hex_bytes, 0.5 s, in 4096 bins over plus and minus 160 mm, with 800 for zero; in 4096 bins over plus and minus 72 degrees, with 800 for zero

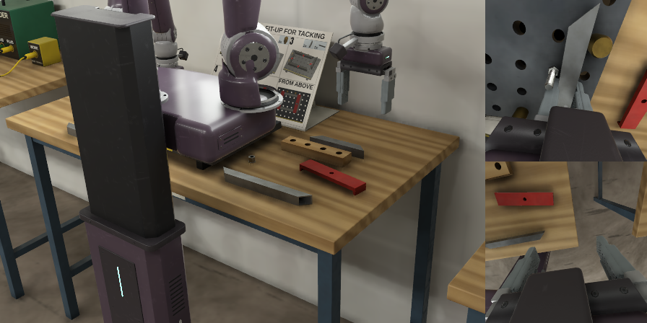R 235 485 1257, -1 100 -1, 77 0 -64, 94. L -259 678 1831, 0 100 0, -77 0 64, 25. Base. Camera 1603, -2 44 90, 100 5 0

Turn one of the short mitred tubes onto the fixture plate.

8008008008008008000007F280E80C80080080093F800800800
